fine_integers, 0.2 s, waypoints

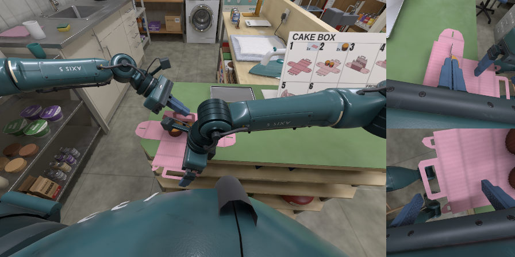R 317 78 917, 1 29 -96, 100 7 3, 110. L 458 113 987, 6 -77 -64, -100 -7 0, 0. Base. Head 12 49. Camera 105 15 1328, 64 13 -76, 20 -98 0
31661,7761,91736,-19955,-21486,-3277,10952,45829,11323,98717,17704,-16456,8299,35,0,0,0,2009,8607

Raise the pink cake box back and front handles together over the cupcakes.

31672,7481,92464,-18988,-20643,-4966,10952,45865,11260,98705,17769,-16454,8261,6,-11,15,2,2020,8606
